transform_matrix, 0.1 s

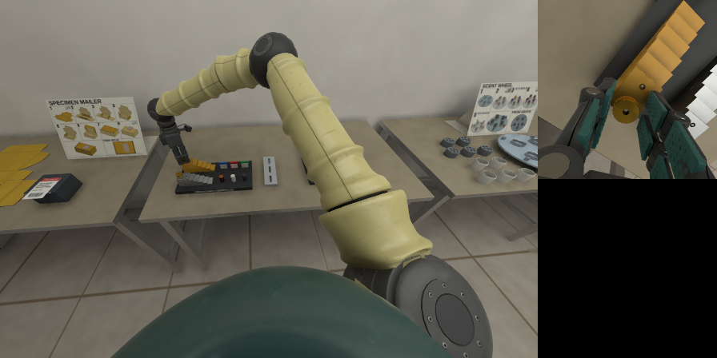R 882 17 104, 0 0 -100, -100 2 0, 37. Base. Head -28 47. Camera 121 -38 654, 60 -32 -73, -47 -88 0
matrix: -0.016 -1.000 0.001 0.882 -1.000 0.016 0.001 0.017 -0.001 -0.001 -1.000 0.104; gripper: 0.037
base: 0.000 0.000 0.000
head: -0.488 0.824

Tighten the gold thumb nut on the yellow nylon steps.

matrix: 0.447 -0.894 0.000 0.882 -0.894 -0.447 0.001 0.017 -0.001 -0.001 -1.000 0.104
head: -0.487 0.824
